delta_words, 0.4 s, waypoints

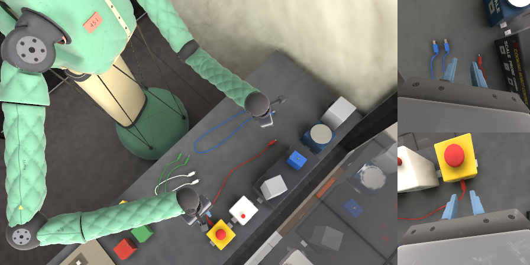R -91 1230 45, 23 94 -24, -72 0 -69, 29. L 186 1209 444, 33 94 6, 16 1 -99, 33. Base. Camera 1336, -9 95 31, 100 9 0

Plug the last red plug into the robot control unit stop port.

R up 1 tipaway 0 L right 16 down 65 near 72 ccw 20 tipright 1 B500500500
